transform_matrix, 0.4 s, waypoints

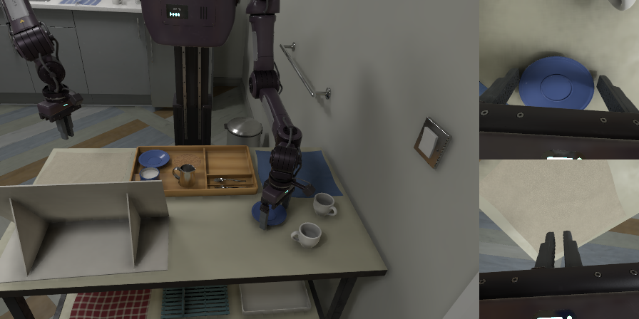R 286 -377 163, 0 0 -100, 87 -49 0, 11. L 506 261 23, 0 0 -100, 73 -69 0, 110. Base. Camera 1239 42 758, -81 11 -58, 8 99 7
right matrix: 0.489 0.872 0.001 0.286 0.872 -0.489 0.001 -0.377 0.002 0.000 -1.000 0.163; gripper: 0.011
left matrix: 0.688 0.726 -0.002 0.506 0.726 -0.688 0.001 0.261 -0.001 -0.002 -1.000 0.023; gripper: 0.110
base: 0.000 0.000 0.000

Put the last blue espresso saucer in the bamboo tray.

left matrix: 0.688 0.726 0.001 0.502 0.726 -0.688 0.000 0.257 0.000 0.000 -1.000 0.018
